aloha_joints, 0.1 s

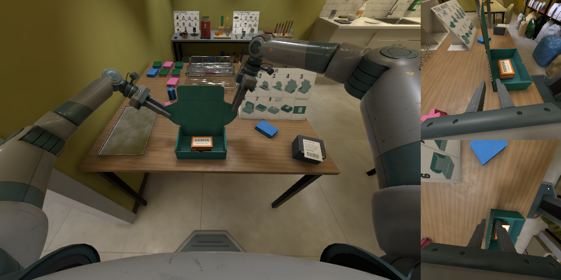R joints 98 27 -100 75 -67 79 -44, 697 -118 975, -10 25 -96, -99 0 11, 30. L joints 65 43 -58 73 115 -80 -63, 694 213 943, -4 -77 -64, -99 -3 10, 30. Torso joints 683. Base. Head 0 50. Camera 134 1 1403, 64 0 -77, 0 -100 0
[1.141, 0.753, -1.004, 1.266, 2.015, -1.405, -1.108, 0.23, 1.709, 0.475, -1.745, 1.305, -1.171, 1.380, -0.775, 0.23, 0.683, 0.000, 0.000, 0.000, -0.001, 0.873]

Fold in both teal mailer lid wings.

[1.132, 0.749, -1.005, 1.274, 2.010, -1.394, -1.104, 0.23, 1.702, 0.473, -1.748, 1.309, -1.176, 1.370, -0.772, 0.23, 0.683, 0.000, 0.000, 0.000, -0.001, 0.873]
